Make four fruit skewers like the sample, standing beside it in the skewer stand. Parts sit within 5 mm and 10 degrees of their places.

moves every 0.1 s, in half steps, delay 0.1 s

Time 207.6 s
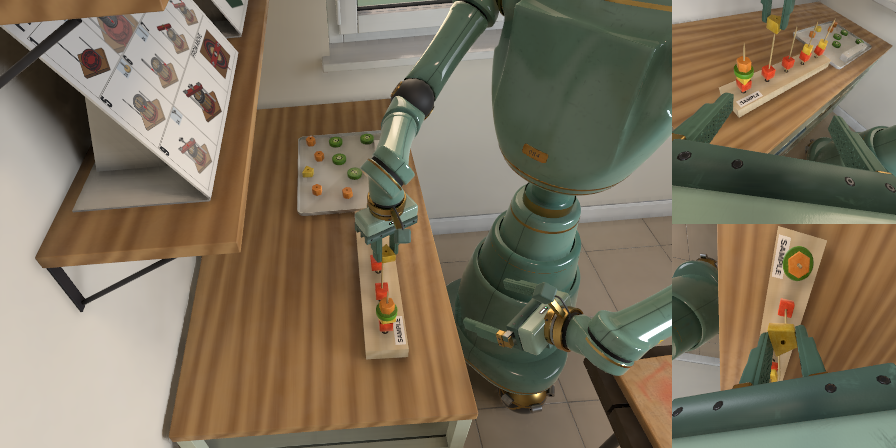C546 R513692410500600500412500453027e531647479 L556690378440545566574500568110e652660377

R496506509
R498508507
R499508502
R500506500
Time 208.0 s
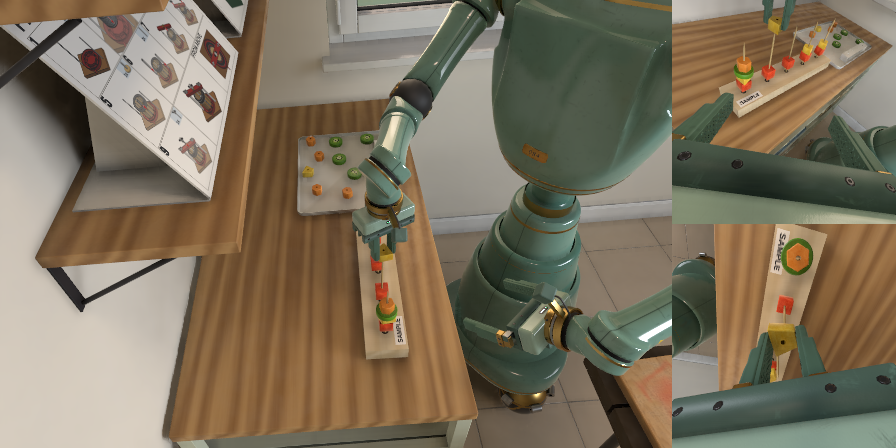C546 R512693411500600500412500453027e531648481 L556690378440545566574500568110e652660377

R502506500
R500506502
R500508502
R500508502
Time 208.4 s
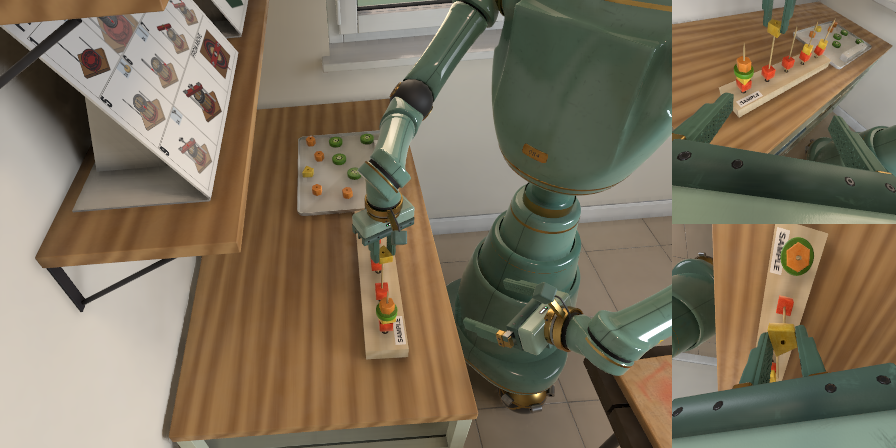C546 R512695411500600500412500453027e531648481 L556690378440545566574500568110e652660377

R500508500
R500510500
R500510500
R500510502
